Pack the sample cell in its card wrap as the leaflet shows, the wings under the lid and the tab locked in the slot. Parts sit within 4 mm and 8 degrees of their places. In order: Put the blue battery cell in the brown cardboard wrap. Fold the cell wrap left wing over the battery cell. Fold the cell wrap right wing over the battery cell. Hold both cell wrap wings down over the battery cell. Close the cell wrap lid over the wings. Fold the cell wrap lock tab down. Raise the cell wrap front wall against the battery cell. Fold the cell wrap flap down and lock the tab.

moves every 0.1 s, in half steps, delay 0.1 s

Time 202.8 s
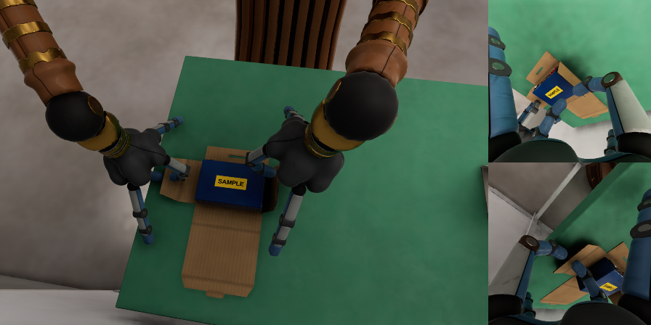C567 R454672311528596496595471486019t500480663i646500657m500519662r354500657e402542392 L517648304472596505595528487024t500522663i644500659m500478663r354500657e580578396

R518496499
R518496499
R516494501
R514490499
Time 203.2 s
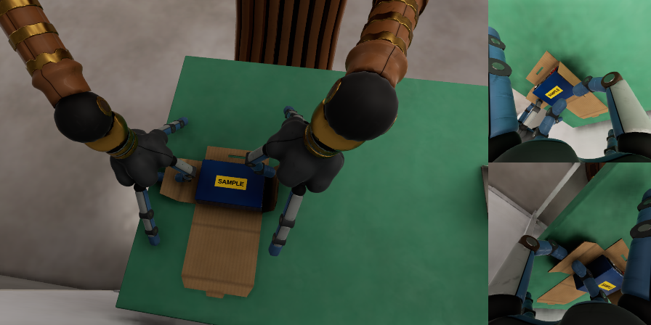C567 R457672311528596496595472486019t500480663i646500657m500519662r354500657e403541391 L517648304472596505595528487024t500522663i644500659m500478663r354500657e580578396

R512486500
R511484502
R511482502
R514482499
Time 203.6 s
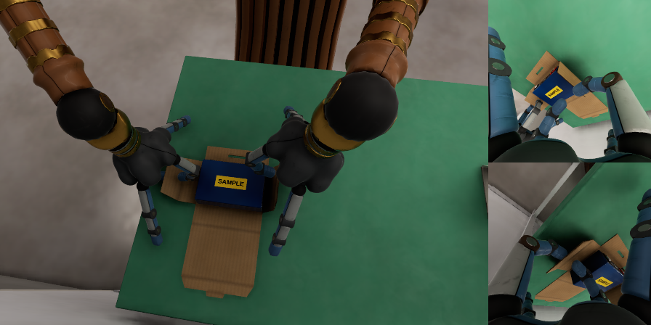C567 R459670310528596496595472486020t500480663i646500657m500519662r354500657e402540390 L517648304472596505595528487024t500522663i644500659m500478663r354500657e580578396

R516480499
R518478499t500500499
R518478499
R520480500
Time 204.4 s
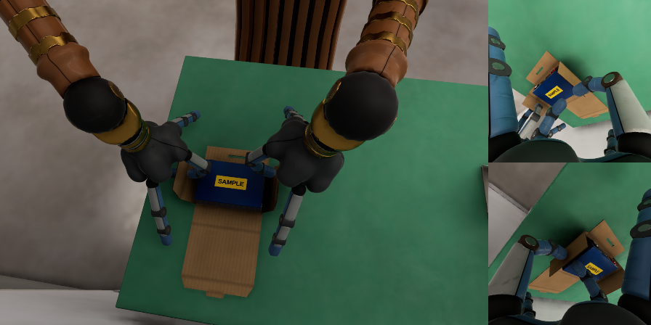C567 R466662309528596496595472486020t500480663i646500657m500519662r354500657e401538388 L517648304472596505595528487024t500522663i644500659m500478663r354500657e580578396

hold
hold
hold
Rt500501500
R505498503
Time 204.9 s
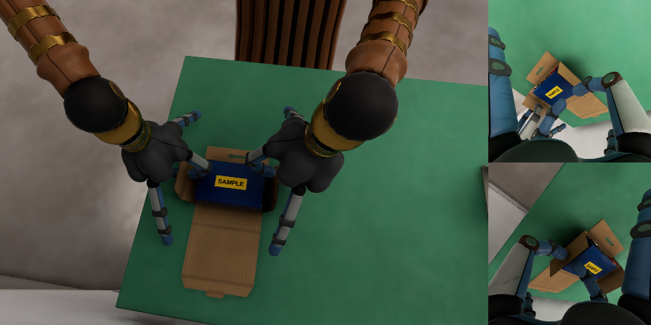C567 R467662309528596496595472486020t500480663i646500657m500519662r354500657e401537387 L517648304472596505595528487024t500522663i644500659m500478663r354500657e580578396

hold
hold
R510492500 L503498508500498500500t500498500i502500498m500502500
R520486498 L503500514500496500500t500495500m500505500
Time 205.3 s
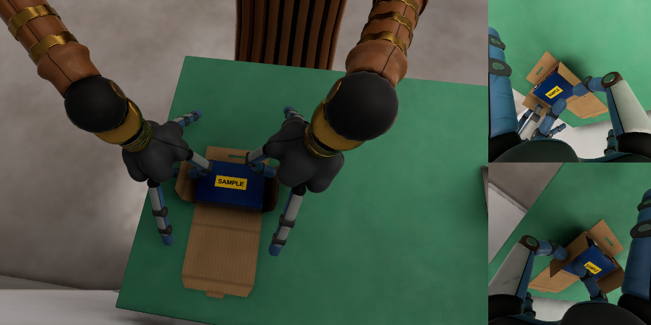C567 R467662309528596496595472486019t500481663i646500657m500519662r354500657e401537388 L517648304472596505595528487024t500522663i644500659m500478663r354500657e580578396

R526486497 L503500518500494498500t500495500
R528488499 L503500518500494498500t500499499m500501499r500500501
R530490499500500502500 L504502520500494498500t500497498i500499500m500505497r505500504
R530494497501500504500 L504504524500492498500t500499500i503500497m500501500r501500501
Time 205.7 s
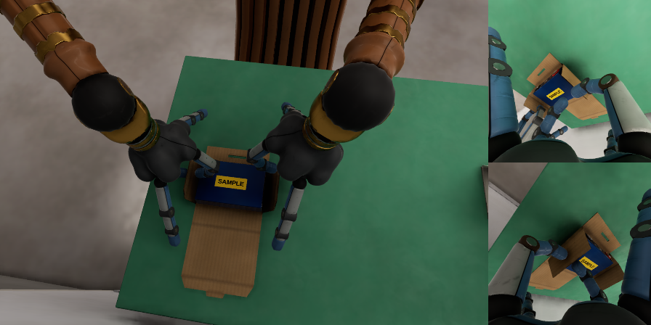C567 R471660309528596496595472486019t500481663i646500657m500519662r354500657e402536386 L517648307473596504596527490016t500517663i643500660m500482662r353500657e580579399

R532496496501500506500 L505504526500492498500t500497499i501500499m500503499r502500501
R532498496t500500499 L504504524502492498500t500498499i497500503m500503499r502500501
R528502499499500504500 L504506524502492498500t500498499i494500505r504500504
R520504500499500506500 L503508526500490498500t500501502i505500496m500499502r495500496
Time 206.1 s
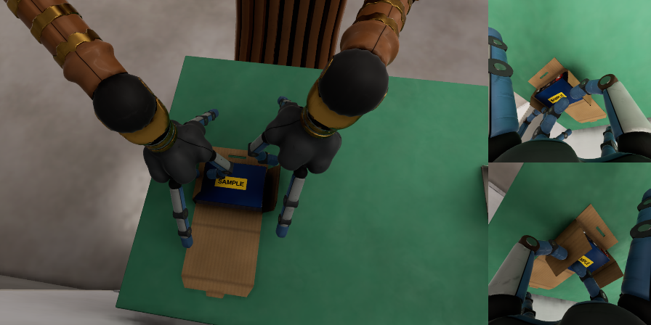C567 R478659308525597497596475486019t500481663i646500657m500519662r354500657e406537382 L518649312475597503597525496010t500515661i641500662m500485661r361500664e581580404

R520506500t500500501 L501510528500490498500t500502502r494500495
R516506499501500504500 L501512528500492498500i505500495r492500493
R514508499501500506500 L502516524499490496500i504500496
R512508500e521498480 L502520522501490496500i504500496m500499500
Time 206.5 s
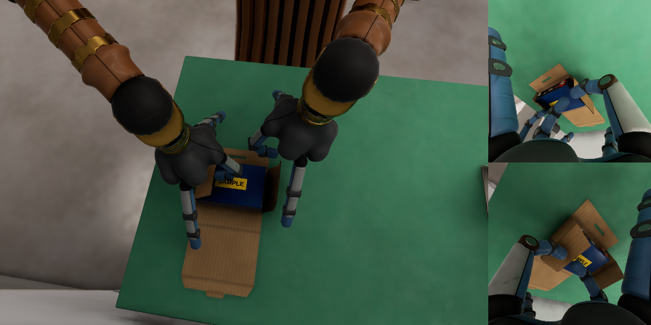C567 R481660307522598497596478486020t500480663i646500657m500519662r354500657e409537379 L518652318476597501597524503012t500516663i643500660m500485663r358500661e582581409

R510508500501500504500 L502522520502490498500i503500497
R508506499501500504500 L499522518500490498500i503500497
R504504501 L497522517500490498500
R503502504498500502500 L497522515499490496500i503500497
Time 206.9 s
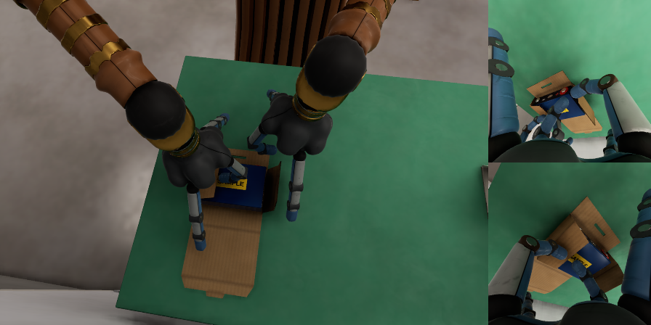C567 R483662307518598498597481485019t500480663i646500657m500519662r354500657e413537376 L517657322479598500597521511013t500516663i641500662m500484663r355500658e583582413

R503502504 L497524515499490496500i503500497
L495524515500490498500i503500497
L496524511500492498500i503500497
L497524507500492498500i503500497
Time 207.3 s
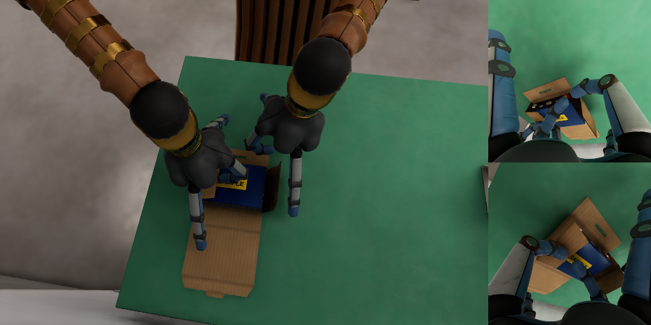C567 R483663307517598497597482486019t500481663i646500657m500519662r354500657e413537376 L516662324481598498596519519013t500516663i639500664m500484663r355500658e583582414

Rt500499500 L497522507500490498500
L495520507500492498500i505500496
L495520505500492498500i506500495
Rt500499501 L496520503500492498500
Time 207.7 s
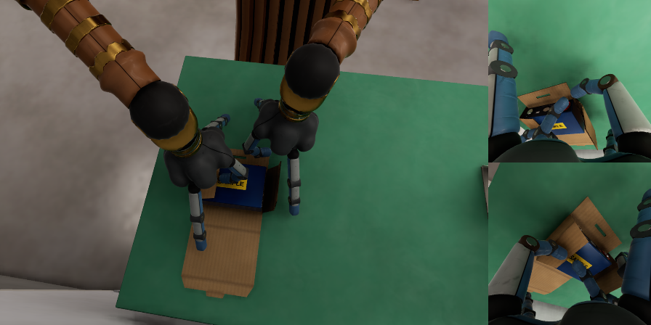C567 R483663307517598497597482486019t500481662i646500657m500519662r354500657e413537376 L515667326483599497595517525013t500516663i637500665m500484663r355500658e582582414

L496518503500494498500i505500496
L496516503500494498500i505500496
Rt500498501 L496512501500494498500i505500496
L496510503500496500500i504500496
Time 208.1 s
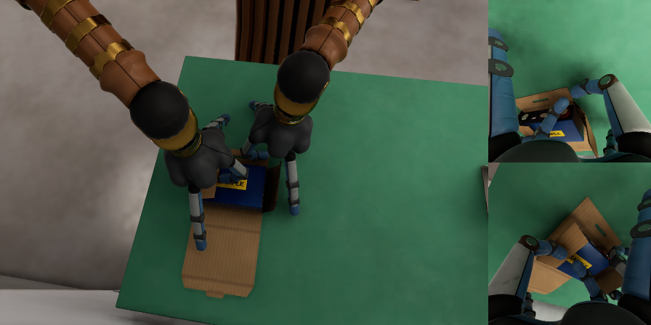C567 R483663307517598497597482486019t500481662i646500657m500519662r354500657e413537376 L514672326485599496594515530013t500516663i642500661m500484663r355500658e582582413

Rt500498502 L498504502500498500500
Li503500497
Li503500497
Rt500499501
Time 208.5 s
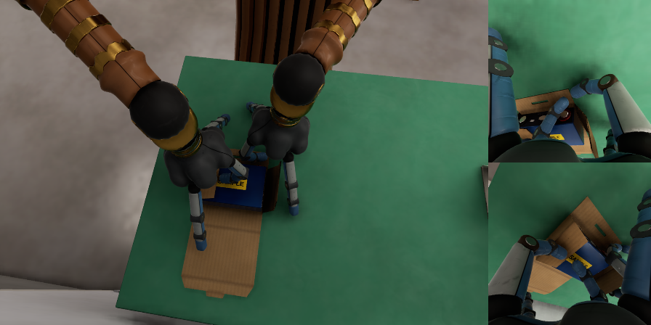C567 R483663307517598497597482486020t500480663i646500657m500519662r354500657e413537376 L513673326486599496594514532013t500516663i642500661m500484663r355500658e581581412

hold
Li503500497
Rt500500501
Li503500497
Li503500497
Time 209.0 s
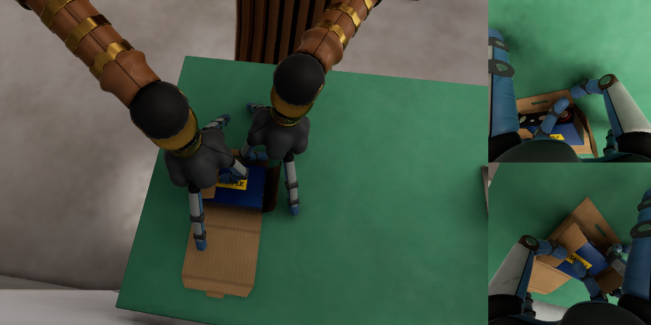C567 R483663307517598497597482486020t500480663i646500657m500519662r354500657e413537376 L513673326486599496594514532013t500516663i641500662m500484663r355500658e581581412

Li503500497
Li503500497
R502500502t500499500 L500502502i503500497
R502502502 L498504502
L496504503
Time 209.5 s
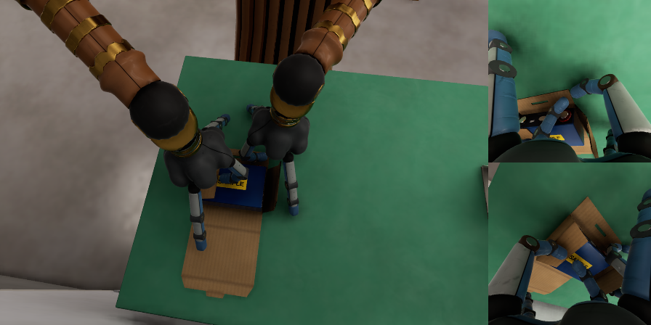C567 R483663307517598497597482486019t500480663i646500657m500519662r354500657e413537376 L513674326486599496594514532013t500516663i637500665m500484663r355500658e581581412

R502502502 L496504503
R502504502 L496504503i506500495
L497504505i507500494
R502504502t500498502 L496502503i507500494
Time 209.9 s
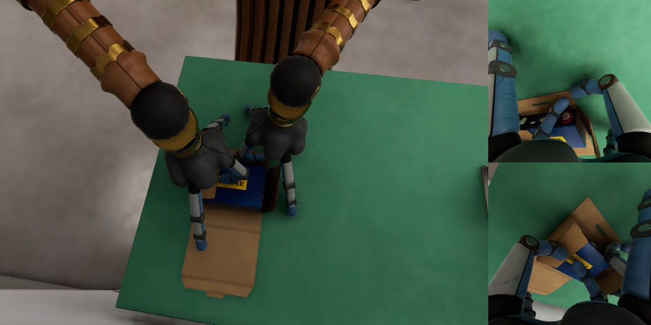C567 R483664307517598497597482486019t500481662i646500657m500519662r354500657e413537376 L512675326486599496594514532012t500516662i638500664m500484663r355500658e581581411

L494502503
Rt500498503 L492502503
L491502506t500500501i505500496
Rt500497503 L491504506
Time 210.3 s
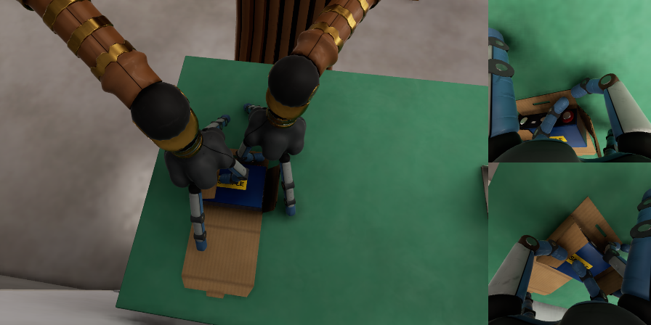C567 R483664307517598497597483486019t500481662i646500657m500519662r354500657e414537376 L511674326486599496594514532014t500517663i641500662m500484663r355500658e580581411

L491504506i505500496
Rt500497504 Lt500498500i502500498
hold
Lt500497500i501500499
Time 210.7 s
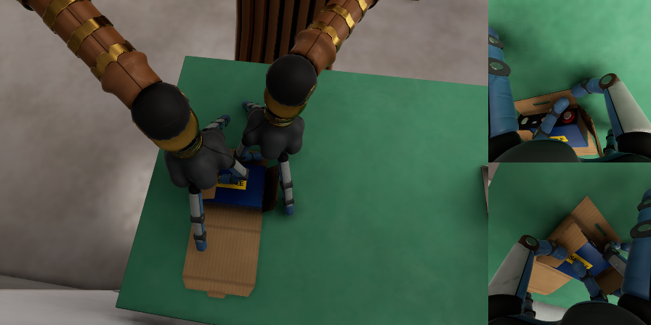C567 R483663307517599497597483486019t500481662i646500657m500519662r354500657e414537376 L511674326487599496594514532015t500518663i645500659m500484663r355500658e580581410

Li503500497
hold
Lt500496500
hold
Rt500497504
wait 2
L492504503t500496499
L492502503
L492498503
Rt500496504 L494496503
L494494503
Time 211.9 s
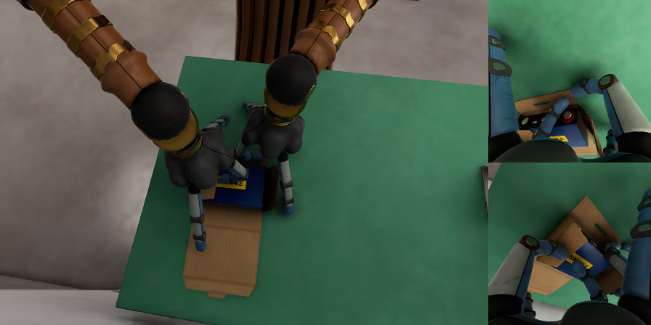C567 R483663306517599497597483486019t500481663i646500657m500519662r354500657e414537376 L510674327487599496594514532014t500517664i644500660m500484663r355500658e580581410

L494492501t500495497
L496488501t500495496
L496486499t500494495
Rt500496503 L495486497
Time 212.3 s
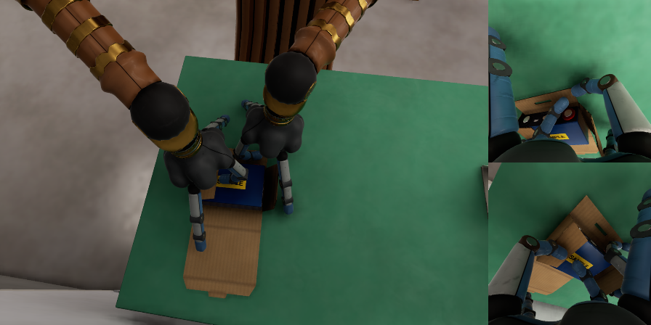C567 R483663306517599497597483486019t500481663i646500657m500519662r354500657e413537376 L510673327486599496594514532014t500518666i644500660m500484663r355500658e580581411

L495486495t500494494
L497486492
L499488494t500500499
Rt500496504 L501490494t500503502
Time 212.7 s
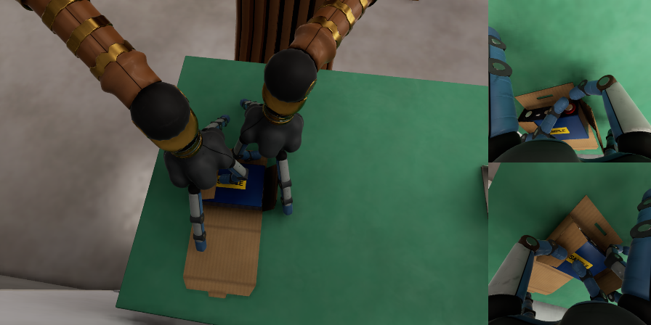C567 R483663307517599497597483486019t500481662i646500657m500519662r354500657e413537376 L509670325486599496594514532009t500512660i644500660m500484663r355500658e580581410

L501490494t500504503
L499490494
L499492494
L499494496
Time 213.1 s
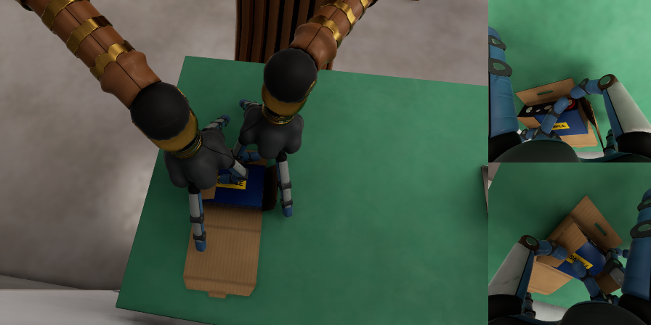C567 R483663307517599497597483486019t500480663i646500657m500519662r354500657e413537376 L509668324486599496594514532013t500516663i644500660m500484663r355500658e580581409

L502494498
hold
Rt500495504
hold
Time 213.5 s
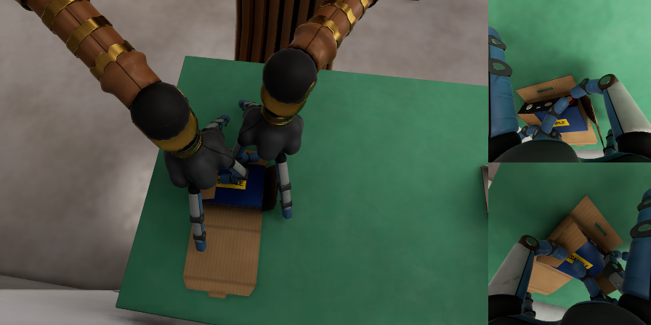C567 R483663307517599497597483486020t500480663i646500657m500519662r354500657e413537376 L509667323486599496594514532013t500516663i644500660m500484663r355500658e579581408

hold
R503508504 L506504509500498500500
R503510504 L509508515500496500500
R505510503 L513514516
R505512503t500495505 L512518512
